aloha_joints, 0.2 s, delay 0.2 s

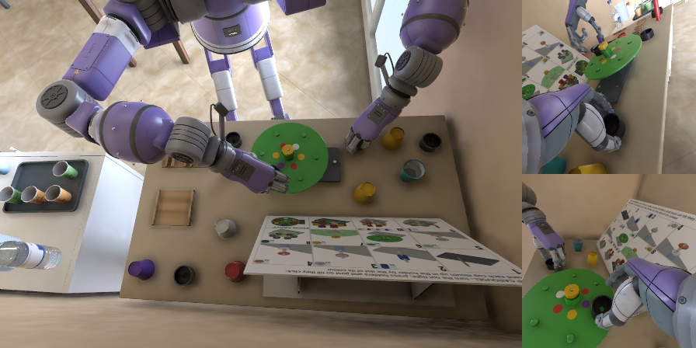R joints 123 39 -87 102 91 -50 31, 529 12 109, -22 28 -93, 77 64 1, 60, tips 15 9 124, 23 84 125, 6 84 125, -10 40 66. L joints -35 102 56 113 111 -44 -39, 460 264 22, 0 0 -100, -50 87 0, 43, tips 15 -16 124, 24 -73 125, 7 -74 125, -10 -40 66. Torso joints 309. Camera 782 16 721, -39 -4 -92, 20 97 -13
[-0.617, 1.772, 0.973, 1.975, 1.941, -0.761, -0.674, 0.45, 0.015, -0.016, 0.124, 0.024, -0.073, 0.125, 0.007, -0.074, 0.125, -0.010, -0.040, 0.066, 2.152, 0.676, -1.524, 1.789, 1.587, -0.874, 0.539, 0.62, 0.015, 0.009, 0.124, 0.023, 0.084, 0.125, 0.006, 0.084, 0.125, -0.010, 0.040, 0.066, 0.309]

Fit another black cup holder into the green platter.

[-0.584, 1.765, 0.984, 1.984, 1.945, -0.798, -0.654, 0.27, 0.016, -0.039, 0.120, 0.023, -0.063, 0.123, 0.006, -0.063, 0.122, -0.010, -0.040, 0.061, 2.171, 0.692, -1.504, 1.813, 1.625, -0.909, 0.489, 0.76, 0.015, 0.003, 0.124, 0.023, 0.091, 0.125, 0.006, 0.091, 0.125, -0.010, 0.041, 0.065, 0.309]
